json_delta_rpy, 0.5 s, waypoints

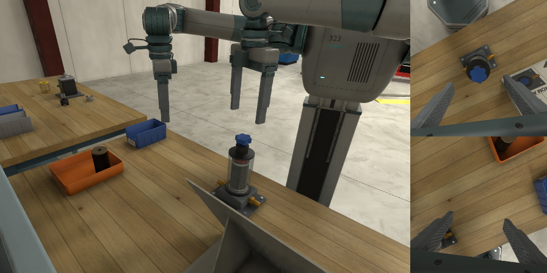R 505 -500 253, 0 0 -100, -78 -63 0, 102. L 501 -233 303, 0 0 -100, 58 81 0, 100. Base. Camera 1091 -75 536, -80 -38 -46, -44 90 2

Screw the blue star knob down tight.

{"right": {"position": {"x": 0.3, "y": -0.1, "z": -0.1}}, "left": {"position": {"x": 0.1, "y": -0.6, "z": 39.7}, "rotation": {"roll": 0.2, "pitch": 0.1, "yaw": 0.1}}, "base": {"forward": 0.0, "left": 0.1, "turn_left": 0.0}}
